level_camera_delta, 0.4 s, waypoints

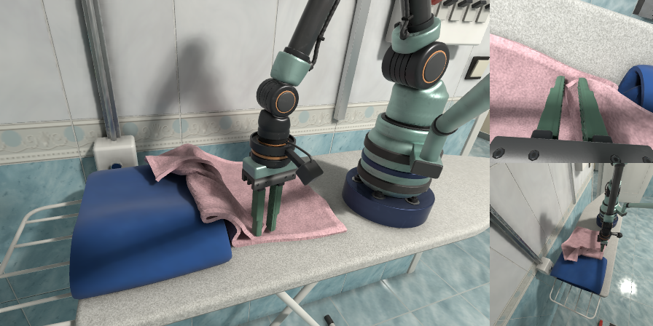R 52 340 400, 0 100 0, -87 0 -49, 19. Camera 1244, 2 47 88, 100 -5 0

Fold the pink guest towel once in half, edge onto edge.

R499475501500500500506
